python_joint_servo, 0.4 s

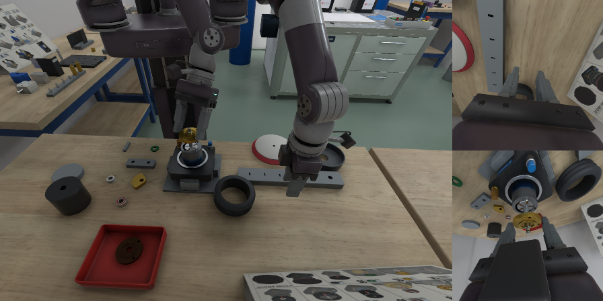R joints -42 12 77 61 -53 41 -50, 412 -28 163, 38 -36 -85, 69 72 0, 57. L joints -1 72 13 47 0 48 -110, 600 182 96, 0 0 -100, 93 -35 0, 36. Torso joints 875. Base. Camera 851 -71 499, -69 23 -68, 30 95 2
right.servo_j([-0.736, 0.205, 1.350, 1.058, -0.919, 0.713, -0.873])
right.gripper.move(0.057)
left.servo_j([-0.015, 1.265, 0.219, 0.815, -0.002, 0.840, -1.917])
left.gripper.move(0.036)
torso.move(0.875)
base.move(0.000, 0.000, 0.000)

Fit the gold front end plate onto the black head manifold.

right.servo_j([-0.735, 0.235, 1.357, 1.036, -0.934, 0.702, -0.855])
right.gripper.move(0.047)
